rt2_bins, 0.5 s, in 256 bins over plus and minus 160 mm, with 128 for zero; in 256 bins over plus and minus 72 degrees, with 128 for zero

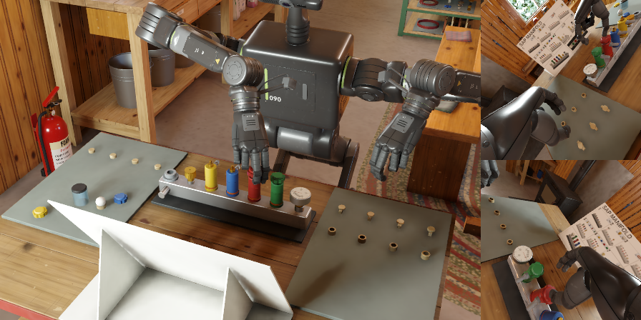R 535 67 150, 0 0 -100, 86 52 0, 44, tips 15 17 124, 24 76 126, 6 76 125, -10 40 66, -21 39 60. L 440 336 163, 0 0 -100, -93 38 0, 29, tips 15 -25 124, 23 -68 125, 6 -69 125, -10 -40 66, -22 -39 60. Base. Camera 1540 442 896, -77 -32 -56, -38 92 0

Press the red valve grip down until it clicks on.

0 128 128 124 128 128 128 137 127 128 128 128 128 128 128 128 128 128 128 128 128 128 128 128 128 128 128 128 128 179 128 128 128 128 128 128 128 128 128 128 128 128 128 128 128 128 128 128
